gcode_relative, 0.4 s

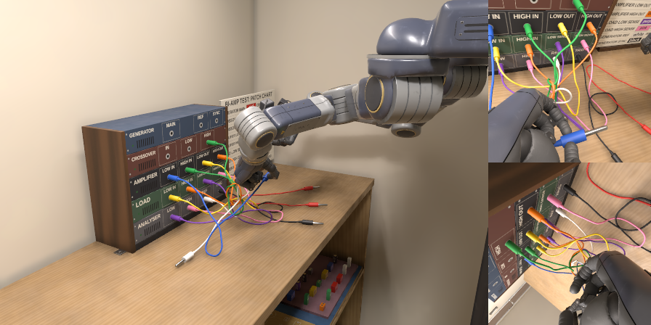R 540 -17 1072, 3 97 25, 18 24 -95, 12, tips 17 28 107, 17 66 108, 7 44 74, -10 41 66, -21 39 59. L 410 144 986, -19 -69 -69, -96 -3 29, 2, tips 18 -34 106, 18 -57 108, 7 -45 63, -10 -43 56, -22 -42 51. Base. Camera -133 907 1311, 61 -74 -28, -78 -63 -1

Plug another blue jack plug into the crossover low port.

T1 G91 G1 X0.0 Y0.0 Z0.0 A0.0 B0.0 C0.0 S12.6
T2 G91 G1 X10.0 Y0.3 Z41.2 A-3.0 B7.7 C13.5 S0.0
